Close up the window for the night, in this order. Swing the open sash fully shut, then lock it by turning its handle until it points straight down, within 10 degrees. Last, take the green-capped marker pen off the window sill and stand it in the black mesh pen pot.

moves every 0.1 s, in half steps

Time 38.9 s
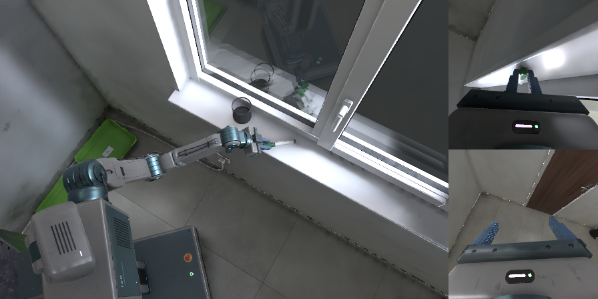C570 R498755151564565460474469409110e398750119 L522890389570571510486500599019e401883365

L498482502
L496464500
L492444503504504502500
L488438507510508503500
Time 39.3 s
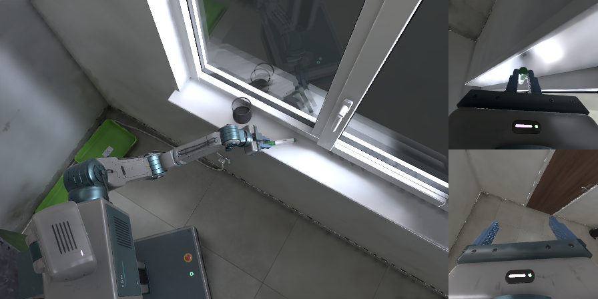C570 R498755151564566460474469409110e398750119 L522884389570571510487499599019e402882366

L483442515521516509500
L477452522529524512500
L474462528533528514500
L474468528535530516500
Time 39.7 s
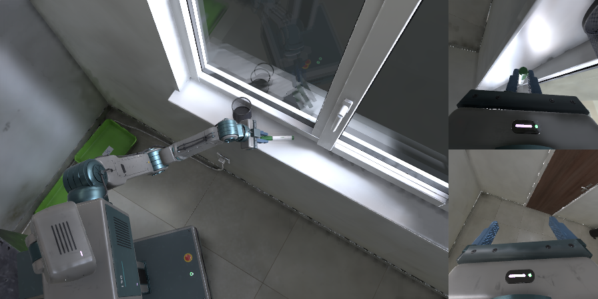C570 R498755151564565460474469409110e398750119 L518877392567574513501482598019e404880370

L478472526531526514500
L481476519525522510500
L487484513517514507500
hold
